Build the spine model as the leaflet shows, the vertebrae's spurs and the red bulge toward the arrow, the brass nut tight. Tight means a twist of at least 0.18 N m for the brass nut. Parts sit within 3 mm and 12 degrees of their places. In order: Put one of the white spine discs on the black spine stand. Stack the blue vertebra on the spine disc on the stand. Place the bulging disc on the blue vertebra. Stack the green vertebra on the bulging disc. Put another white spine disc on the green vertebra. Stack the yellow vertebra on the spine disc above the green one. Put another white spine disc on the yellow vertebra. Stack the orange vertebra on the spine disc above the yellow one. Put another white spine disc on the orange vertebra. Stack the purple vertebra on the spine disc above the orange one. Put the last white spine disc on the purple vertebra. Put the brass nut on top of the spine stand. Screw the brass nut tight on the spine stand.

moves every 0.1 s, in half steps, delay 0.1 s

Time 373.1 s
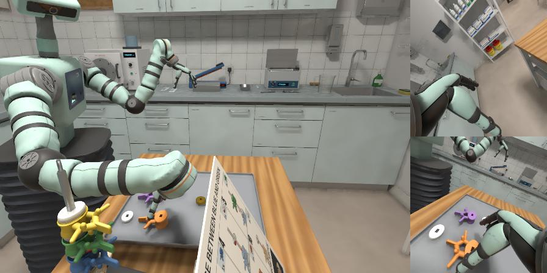C522 R470600373460591507517499599060t513489603i513588604m506536562e414564359 L476550538500600500402500482081t513510603i518411604m503410605e418567515

hold
hold
R497496502500500500500m499500501
Ri502502500m499501510
R498496501i503502500m499508527
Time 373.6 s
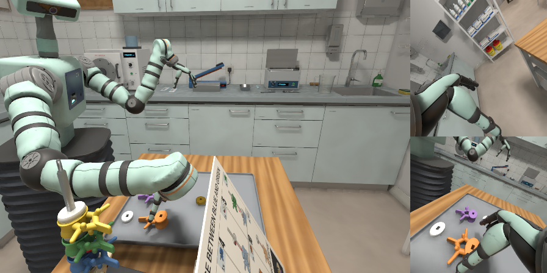C522 R470600373460592507517500599060t513490603i513588604m505536565e414564359 L476550538500600500402500482081t513510603i518411604m503410605e418567515

Ri504501500m498532539
Ri503500500m499550531
Rm499539516
Rm500523502
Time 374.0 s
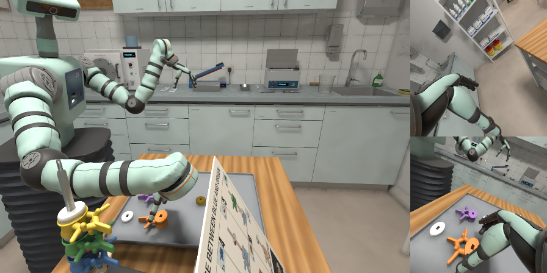C522 R470600373460592507517500599081t513489603i517587605m503579606e414564359 L476550538500600500402500482081t513510603i518411604m503410605e418567515

Rm500511499
hold
R497498502t500505501i501496500m500495500
R498502501500498500500t500511501i501491500m500488500
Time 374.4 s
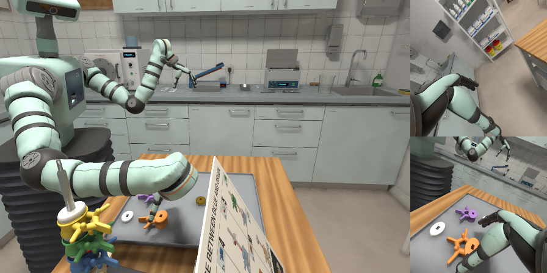C522 R470600373460592507517500599081t513491604i517584606m503588605e414564359 L476550538500600500402500482081t513510603i518411604m503410605e418567515

R498504501t500508501
R498508501500496500500t500506500
R500512503500494500500t500504500i500500499e511498507
R500514503499494498500t500504500m500498500e512496506
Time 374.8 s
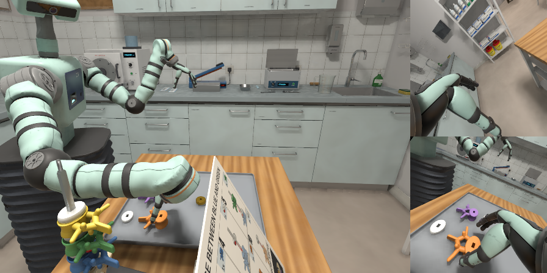C522 R470603373460591506514499599064t513500604i518576605m503577605e416564360 L476550538500600500402500482081t513510603i518411604m503410605e418567515

R500516500499494498500t500508500i499496500m500497500
R500518500500494500500t500501500i499500500m500500501
R500518503500494500500i500501500m500501500
R500514503
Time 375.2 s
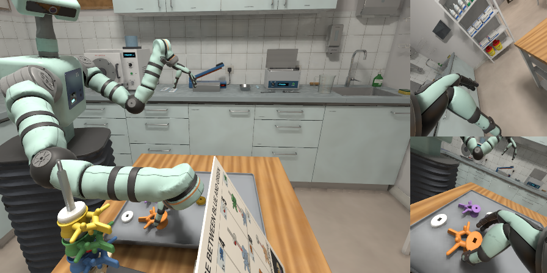C522 R471608373460591504509499600060t513504605i517576605m504576605e418564362 L476550538500600500402500482081t513510603i518411604m503410605e418567515

R498510501499496498500
R498506501
R498500501500498500500
R497498502
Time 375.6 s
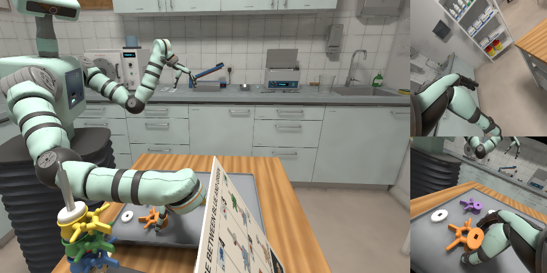C522 R471610373460591503507499600061t513503604i518577605m504576605e419565363 L476550538500600500402500482081t513510603i518411604m503410605e418567515

hold
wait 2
Rt500505500i500495500m500495500
hold
Rt500505500i500495500m500495500
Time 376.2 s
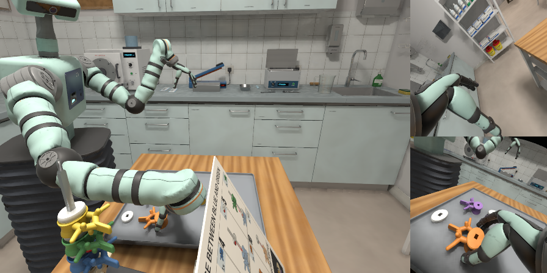C522 R471610373460591503507499600057t513505604i518574605m504574605e419565363 L476550538500600500402500482081t513510603i518411604m503410605e418567515

Rt500505500i500495500m500495500
Rt500504500i500495500m500495500
Rt500504500i500495500m500495500
Rt500504500i500495500m500495500
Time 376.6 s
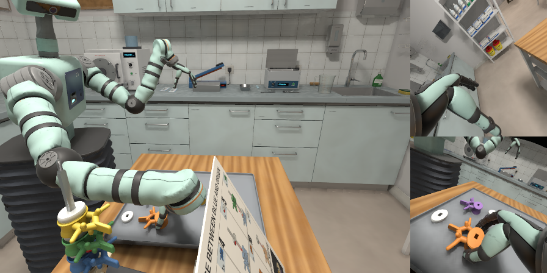C522 R471610373460591503507499600046t513510604i518568605m504568605e419565363 L476550538500600500402500482081t513510603i518411604m503410605e418567515

Rt500504500i500495500m500495500
Rt500499500i500495500m500498500
Rt500504500i500498500
Rt500511499i500496499m500499499
Rt501516498i500493499m500497499
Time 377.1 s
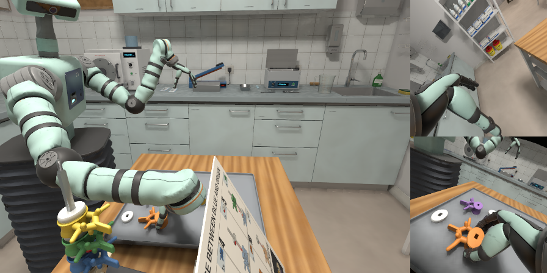C522 R471610373460591503507499600041t513511605i518564606m504565605e419565363 L476550538500600500402500482081t513510603i518411604m503410605e418567515

hold
Rt501514497i499490498m500494499
Rt501514498
hold
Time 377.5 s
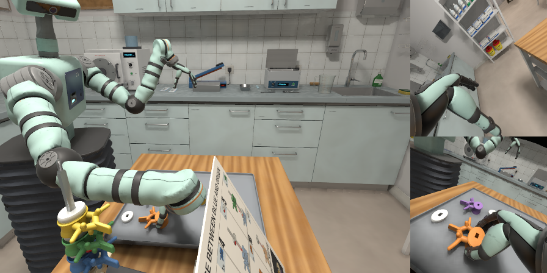C522 R471610373460591503507499600039t513513604i518564605m503565605e419565363 L476550538500600500402500482081t513510603i518411604m503410605e418567515

hold
R497484502
R497470502500502500500
R495454504500506500500
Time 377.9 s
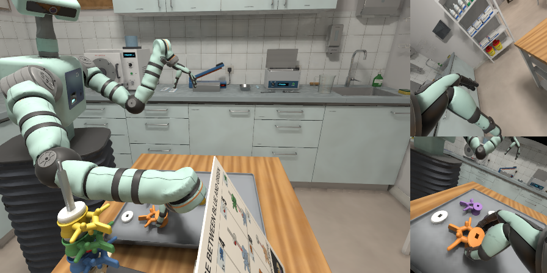C522 R471607373460591503508500600039t513513605i517564605m503564605e418564362 L476550538500600500402500482081t513510603i518411604m503410605e418567515

R492442506500508500500
R487432510500516500500
R481426512502526499500
R477430513502532499500
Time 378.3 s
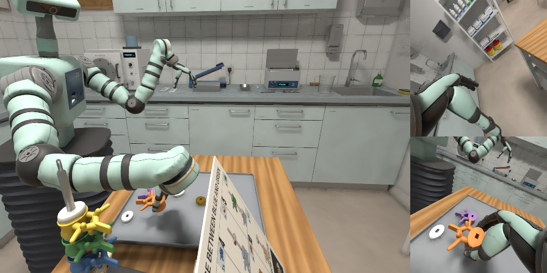C522 R469594375461592508520500598039t513513605i517564605m503564605e412559355 L476550538500600500402500482081t513510603i518411604m503410605e418567515

R476436511502534499500e452494471
R476442511502534499500
R476446511502534499500
R477450513502534499500
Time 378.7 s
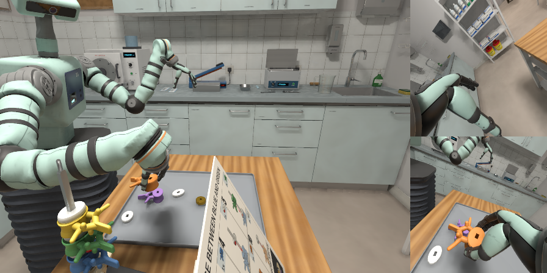C522 R464581378466592518544499590039t513513605i517564605m503564605e400557348 L476550538500600500402500482081t513510603i518411604m503410605e418567515

R477452513502534499500
R474452512500534500500
R474452512500534500500
R476454511502534499500
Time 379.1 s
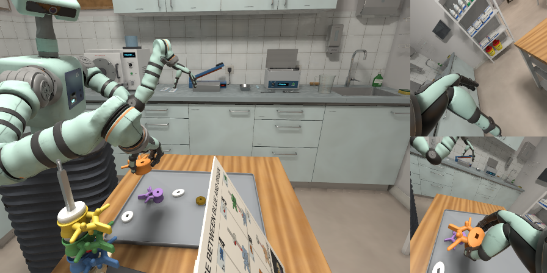C522 R460571380473593525567499575039t513513605i517564605m503564605e389555344 L476550538500600500402500482081t513510603i518411604m503410605e418567515

R476458508502534499500e464500492
R479460506500532500500
R481460502500532500500
R482462499502534499500
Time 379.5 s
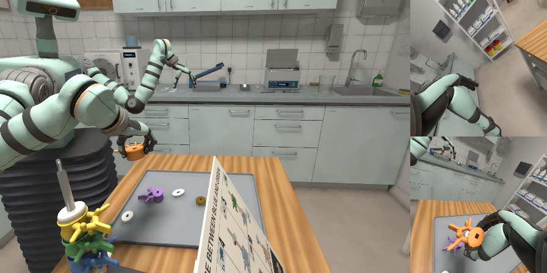C522 R456563381481593532583498555039t513513605i517564605m503564605e381554342 L476550538500600500402500482081t513510603i518411604m503410605e418567515

R483464498502534499500
R485464494500532500500
R485466491500532500500
R486468488500534500500
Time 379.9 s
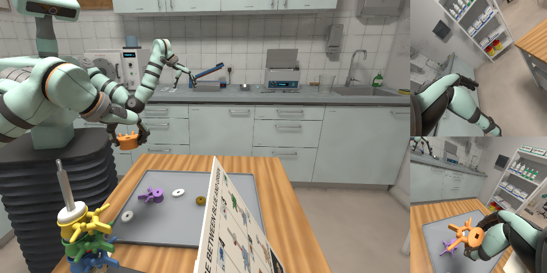C522 R453556380491593536595497532039t513513605i517564605m503564605e374551341 L476550538500600500402500482081t513510603i518411604m503410605e418567515

R487468487500534500500
R487470487500534500500
R488472484500534500500e484490499
R489472483500532500500
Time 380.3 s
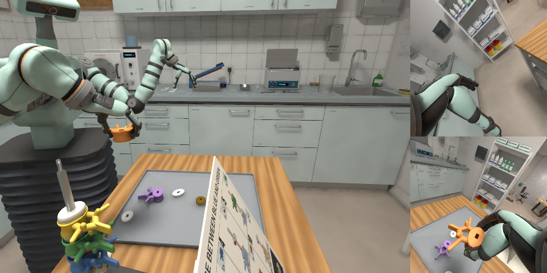C522 R451550376500593537600497505039t513513605i517564605m503564605e368549340 L476550538500600500402500482081t513510603i518411604m503410605e418567515

R490472480500532500500
R493472478500534500500
R493474478500534500500
R493476475500534500500
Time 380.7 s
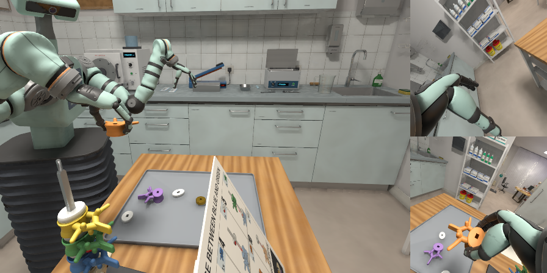C522 R451544371510593536598498479039t513513605i517564605m503564605e364544340 L476550538500600500402500482081t513510603i518411604m503410605e418567515

R492476473500534500500
R494476472500534500500
R494476472500534500500
R495478471500534500500
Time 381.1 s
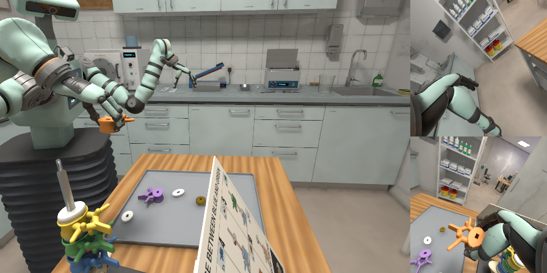C522 R450540364519593533589498455039t513513605i517564605m503564605e361539339 L476550538500600500402500482081t513510603i518411604m503410605e418567515

R495478471500534500500
R496480468500534500500
R496480468500534500500
R497480467500532500500e502478499
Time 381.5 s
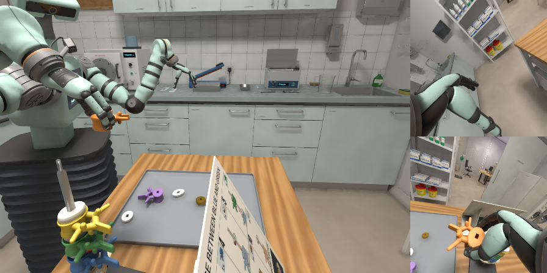C522 R450536356527592528574499433039t513513605i517564605m503564605e360533339 L476550538500600500402500482081t513510603i518411604m503410605e418567515

R499480466500534500500e506482498
R497480467502534499500e504478499
R498480468499534498500
R497482467499534498500
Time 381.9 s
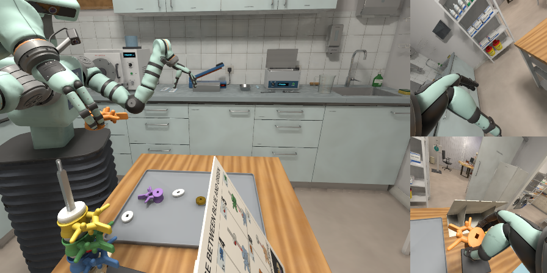C522 R450532348533592520555499416039t513513605i517564605m503564605e360528339 L476550538500600500402500482081t513510603i518411604m503410605e418567515

R497482467500534500500e512482499
R499482466500534500500e519488498
R502482466499534498500e522490499
R499482466499534498500e520486500
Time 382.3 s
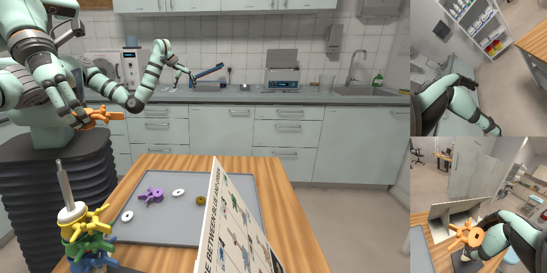C522 R451529340538592512531499405039t513513605i517564605m503564605e364525338 L476550538500600500402500482081t513510603i518411604m503410605e418567515

R497482467500534500500e516478501
R496484468502534499500e514474502
R497484470499534498500e518482501
R497486467499534498500e521484501
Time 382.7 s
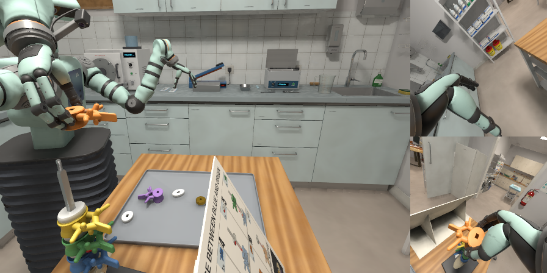C522 R450526331540592502505500400039t513513605i517564605m503564605e367520339 L476550538501600500402500482081t513510603i518411604m503410605e418567515

R499488466499534498500e520480503
R497490464499534498500e518476504
R497494467500534500500e515478503
R495508474500526500500
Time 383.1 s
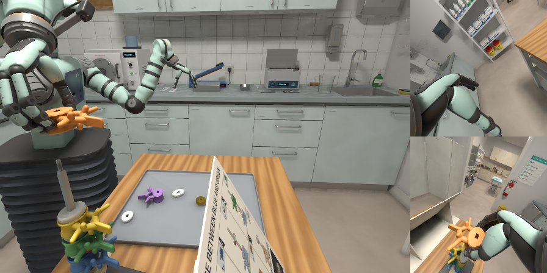C522 R451525323540591492479500402039t513513605i517564605m503564605e371516339 L476550538500600500402500482081t513510603i518411604m503410605e418567515

R493522481499518498500
R491526489499510498500t500515497
R492522496500504500500
R494510499500502500500e499508498
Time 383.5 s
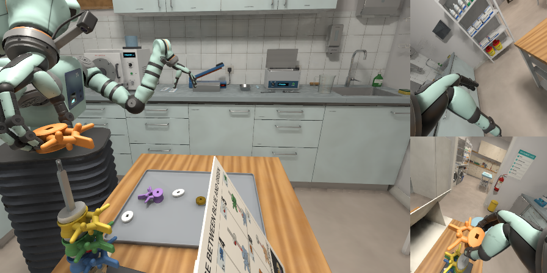C522 R450531319539591488471500404039t512513604i517564605m503564605e370516339 L476550538500600500402500482081t513510603i518411604m503410605e418567515

R497500502e504506499
Re504504499
hold
hold
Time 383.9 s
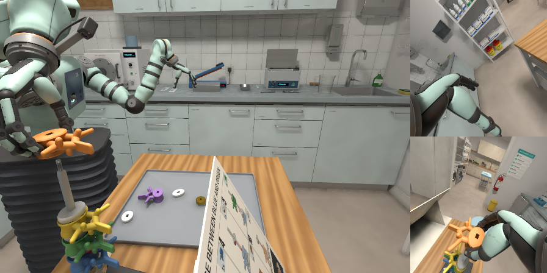C522 R450531319539591488470500405039t512513604i517564605m503564605e370517339 L476550538500600500402500482081t513510603i518411604m503410605e418567515

hold
R497498502
R497500502
R498502504
R498504504500502500500
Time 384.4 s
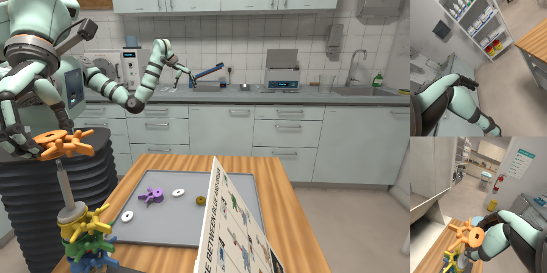C522 R450532320539591488470500405039t512513604i517564605m503564605e370518339 L476550538500600500402500482081t513510603i518411604m503410605e418567515

R497506502
R497506502
R497504502
R497504502
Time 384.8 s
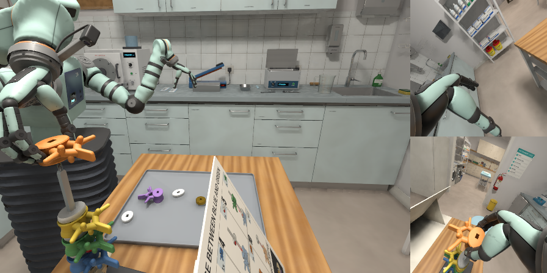C522 R450534320539591488469500405039t512513604i517564605m503564605e370518339 L476550538500600500402500482081t513510603i518411604m503410605e418567515

hold
R497498502
R497498502
hold
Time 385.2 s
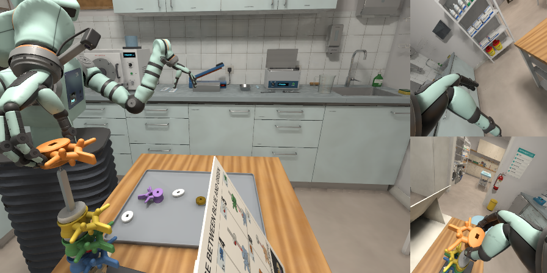C522 R450535320539591488469500405039t512513604i517564605m503564605e370518339 L476550538500600500402500482081t513510603i518411604m503410605e418567515

R497498502
Rt502515498
R497498502
R496498501
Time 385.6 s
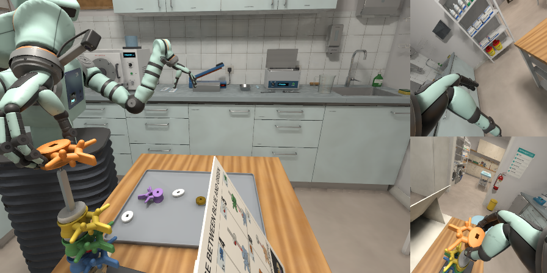C522 R450536320539591488469500405039t512513604i517564605m503564605e369518339 L476550538500600500402500482081t513510603i518411604m503410605e418567515

R496498501
R497500502
hold
R497500502
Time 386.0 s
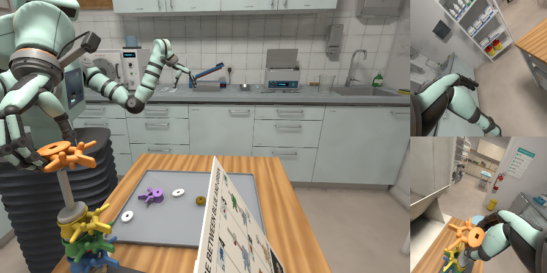C522 R450536320539591488469500405039t513513604i517564605m503564605e369519339 L476550538500600500402500482081t513510603i518411604m503410605e418567515

R497500502
R497500502
R498500501
R498500501
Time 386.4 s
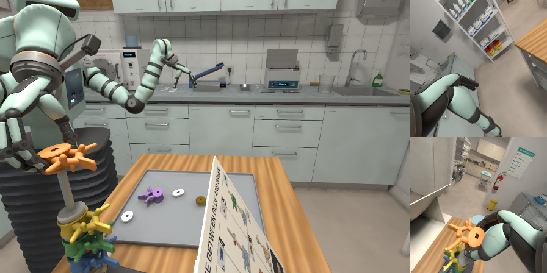C522 R450537320539591488469500405039t513513604i517564605m503564605e369519339 L476550538500600500402500482081t513510603i518411604m503410605e418567515

hold
hold
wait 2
R497498502
R497500502
